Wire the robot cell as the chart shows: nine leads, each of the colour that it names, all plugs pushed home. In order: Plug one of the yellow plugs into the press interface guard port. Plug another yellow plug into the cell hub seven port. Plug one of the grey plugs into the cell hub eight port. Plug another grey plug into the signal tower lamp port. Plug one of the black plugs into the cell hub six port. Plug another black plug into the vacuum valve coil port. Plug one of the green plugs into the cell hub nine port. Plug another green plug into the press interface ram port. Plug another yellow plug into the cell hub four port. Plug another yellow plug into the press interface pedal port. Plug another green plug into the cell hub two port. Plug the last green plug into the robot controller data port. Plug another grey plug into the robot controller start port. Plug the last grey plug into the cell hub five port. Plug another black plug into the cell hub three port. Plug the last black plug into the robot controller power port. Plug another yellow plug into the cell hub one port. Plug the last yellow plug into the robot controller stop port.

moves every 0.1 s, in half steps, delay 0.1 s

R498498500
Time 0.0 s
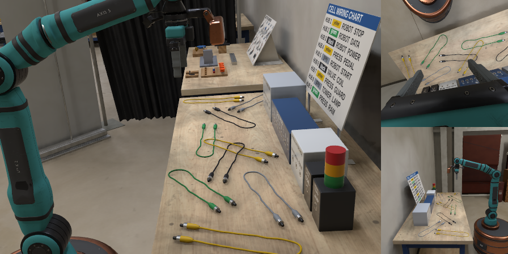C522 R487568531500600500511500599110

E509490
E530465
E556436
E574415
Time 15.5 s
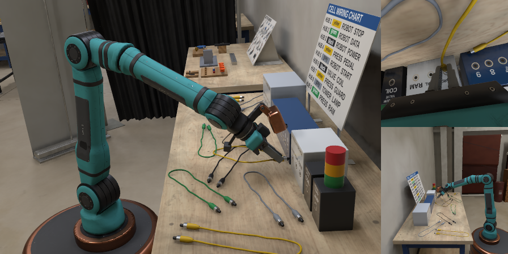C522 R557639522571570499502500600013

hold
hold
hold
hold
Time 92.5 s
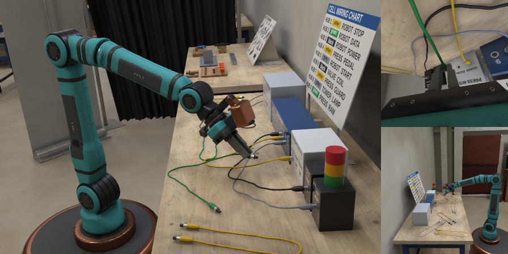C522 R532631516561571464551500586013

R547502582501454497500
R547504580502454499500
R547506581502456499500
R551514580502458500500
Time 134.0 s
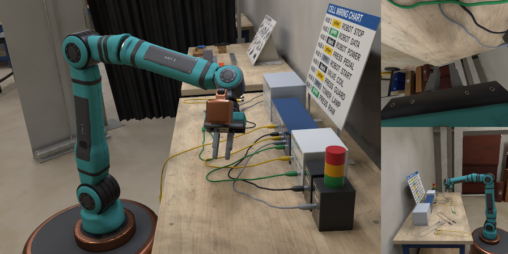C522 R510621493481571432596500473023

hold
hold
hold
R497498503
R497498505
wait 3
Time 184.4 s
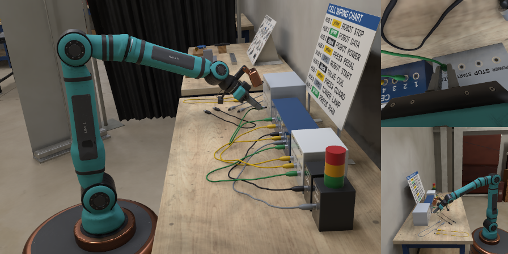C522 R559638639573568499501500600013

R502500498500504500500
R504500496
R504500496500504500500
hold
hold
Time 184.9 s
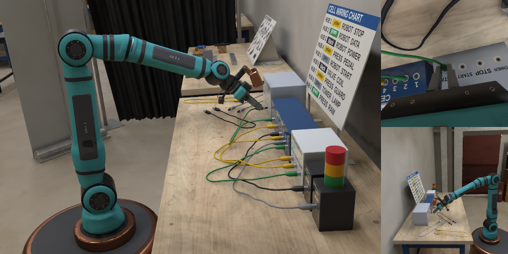C522 R560639638573568498503500600013

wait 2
R502498498
R506498498
R510500498
R512500500
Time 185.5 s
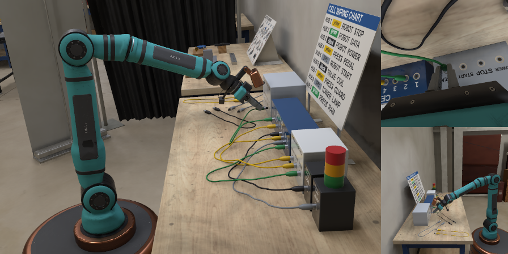C522 R561639638573568498503500600013

R512498500
R512498498
R512498498500500498500
R514500498
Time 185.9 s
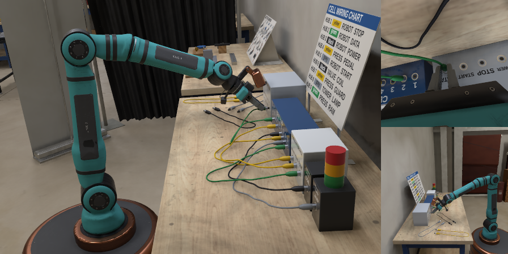C522 R562639638573568498503500600013

R516502499
R518502499500502496500
hold
R510502500
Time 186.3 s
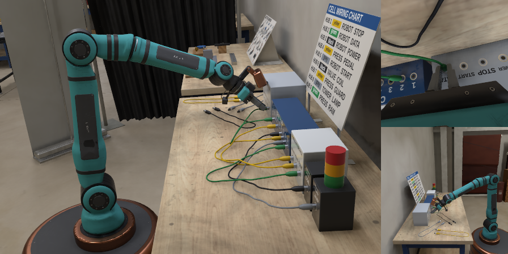C522 R564639638574568498503500600013

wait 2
R504500500
R500498498500500500500
R496498498
R494496498500500502500
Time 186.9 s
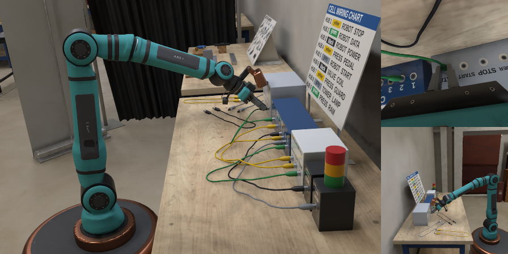C522 R564639638574567497504500600013

R492496498
hold
hold
R494496498500500500515
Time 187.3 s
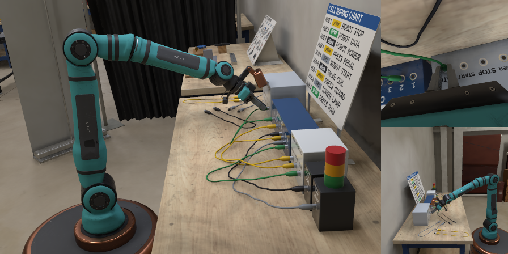C522 R564639638573568498503500600013

hold
hold
hold
R496494500
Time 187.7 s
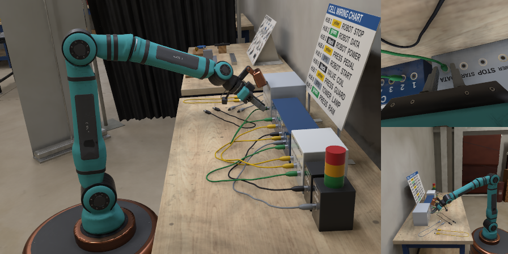C522 R563639638573568498503500600028

R486480501
R474462501500502500500
R464450505500514502500
R458446512500526502500
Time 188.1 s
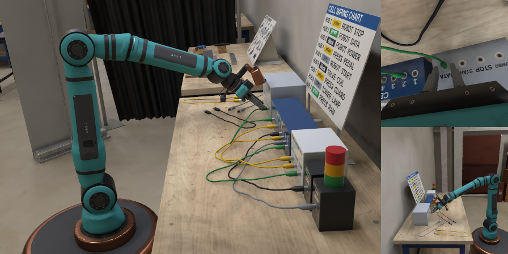C522 R561636638573568497504500600028

R463458516500536502500
R470470519500542502500
R475482520500544502500
R478486519500546502500
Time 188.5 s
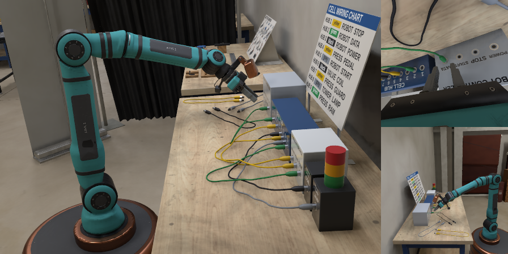C522 R555629641570569483524499597028

R476488519500546500500
R477486519500546500500
R478486519501546502500
R478486518501546502500
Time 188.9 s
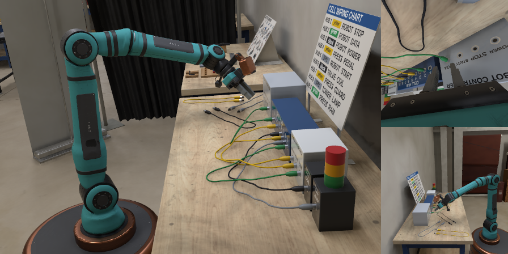C522 R552628644563569465549499587028

R476488519499546503500
R476490522500546503500
R478490523500546503500
R481494523501546501500
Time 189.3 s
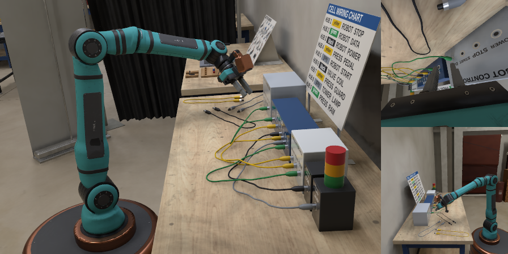C522 R548626648551570450570499571028

R487498523501546501500
R492504522502546501500
R494508525499546502500
R493510526499544502500
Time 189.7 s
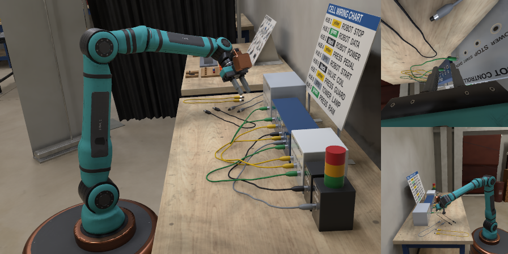C522 R546626652538571440585499553028

R493512526499544502500
R494512524500546500500
R493512523500546500500
R492514525500546500500
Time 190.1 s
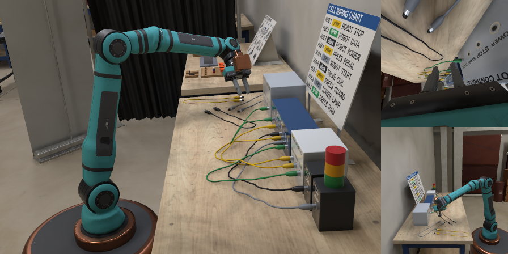C522 R545628657519571432597499526028

R492510525500546502500
R494508527500546502500
R493508528500546502500
R493510528500546500500
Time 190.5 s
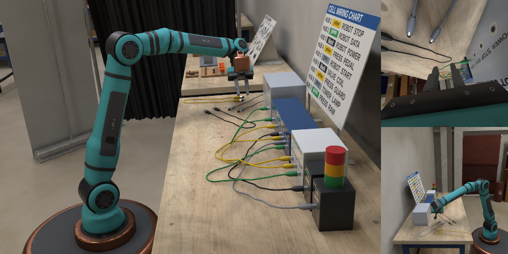C522 R545630661500571429600500500028

R493510526500544500500
R493512527500544500500
R494518523500540500500
R493526520500536502500
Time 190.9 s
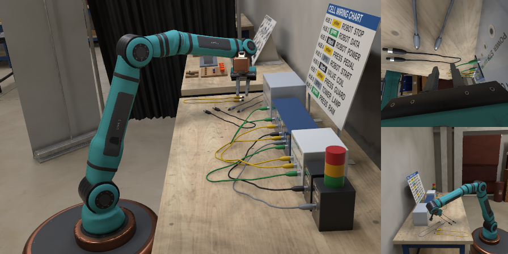C522 R544633666482571432597499474028

R495532510
R495536504501512502500
R496526500500504500500
hold
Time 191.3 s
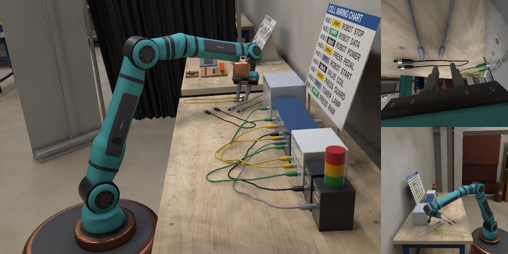C522 R543638668473571435592500462028

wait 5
R498496496
hold
hold
hold
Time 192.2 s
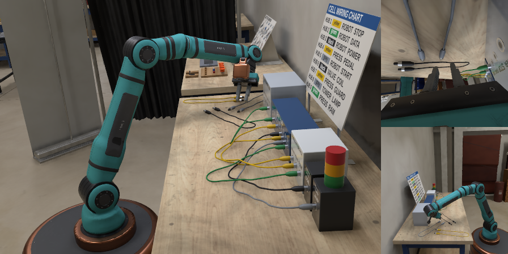C522 R543640668473571435592500461028

R498506496500502500500
R498518494500504500500
R498536494500506500500
R498548494500508500500
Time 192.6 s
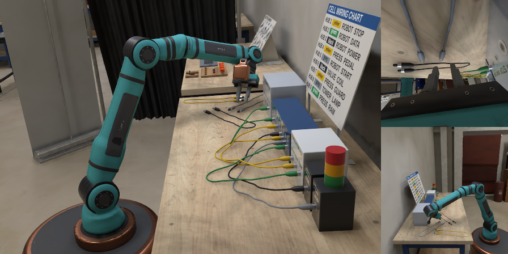C522 R543641668472571435592500461028

R498546495500508500500
R498534496500506500500
R499516498
hold
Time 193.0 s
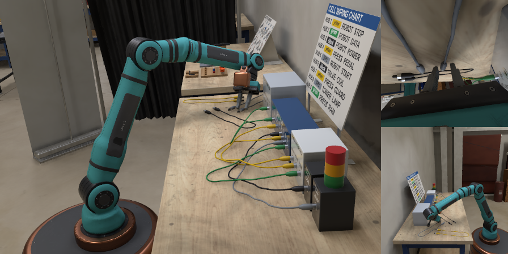C522 R543648667469570436590500457028

hold
hold
R499498498502502499471
hold
hold
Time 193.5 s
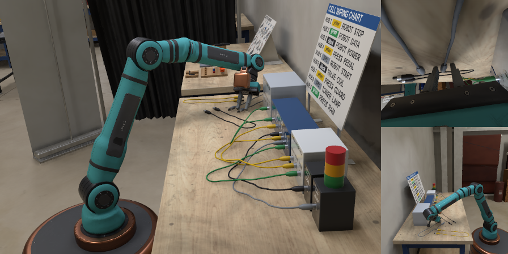C522 R543649667469571436590500456020

hold
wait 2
R493484490
R488470481500498500500
R484456472500488500500
